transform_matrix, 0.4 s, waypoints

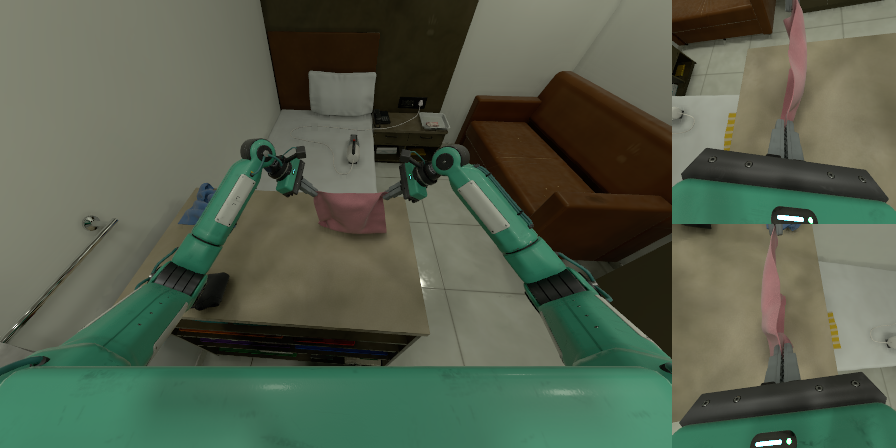R 660 -164 1016, 23 58 -78, 96 1 29, 2. L 675 73 1016, 15 -61 -78, -95 14 -29, 2. Base. Head 0 50. Camera 134 -1 1504, 64 0 -77, 0 -100 0
right matrix: -0.183 0.955 0.232 0.660 0.813 0.015 0.582 -0.164 0.552 0.295 -0.780 1.016; gripper: 0.002
left matrix: -0.290 -0.945 0.151 0.675 -0.778 0.141 -0.613 0.073 0.558 -0.295 -0.776 1.016; gripper: 0.002
base: 0.000 0.000 0.000
head: 0.000 0.872

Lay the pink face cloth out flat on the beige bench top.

right matrix: -0.419 0.828 0.373 0.532 0.849 0.213 0.483 -0.155 0.320 0.519 -0.792 0.922; gripper: 0.003
left matrix: -0.527 -0.793 0.306 0.548 -0.786 0.317 -0.531 0.081 0.324 -0.521 -0.790 0.923; gripper: 0.000
